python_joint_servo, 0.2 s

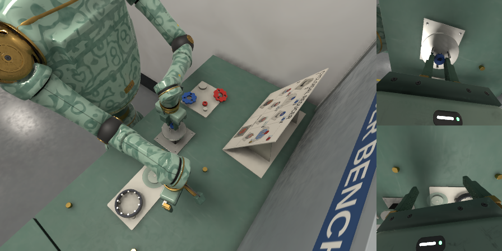R joints 30 -10 14 89 103 148 105, 473 -260 113, 0 0 -100, 0 -100 0, 110. L joints 46 7 -73 97 90 -128 21, 337 -26 107, 0 0 -100, 97 -22 0, 25. Torso joints 438. Base. Camera 582 -405 806, -22 49 -84, 91 41 -1
right.servo_j([0.522, -0.170, 0.247, 1.558, 1.805, 2.589, 1.825])
right.gripper.move(0.110)
left.servo_j([0.798, 0.114, -1.267, 1.702, 1.565, -2.243, 0.371])
left.gripper.move(0.025)
torso.move(0.438)
base.move(0.000, 0.000, 0.000)

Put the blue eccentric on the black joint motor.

right.servo_j([0.521, -0.170, 0.247, 1.559, 1.804, 2.590, 1.824])
left.servo_j([0.795, 0.116, -1.267, 1.703, 1.560, -2.239, 0.367])
left.gripper.move(0.016)
